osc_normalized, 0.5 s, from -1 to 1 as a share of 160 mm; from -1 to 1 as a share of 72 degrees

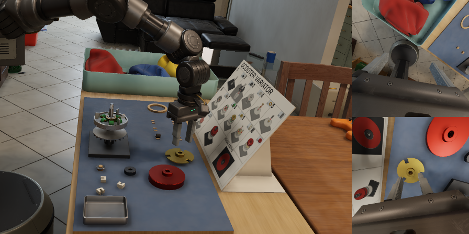R 460 -697 77, 0 0 -100, -99 -14 0, 40. L 386 -28 324, 0 0 -100, 0 -100 0, 110. Base. Camera -190 -1580 623, 52 75 -40, 85 -52 13

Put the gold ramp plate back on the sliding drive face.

[0.001, 0.001, -0.192, 0.001, 0.003, 0.002, 0.27, 0.000, 0.000, 0.000, 0.000, 0.000, 0.000, -1.00, 0.000, 0.000, 0.000]
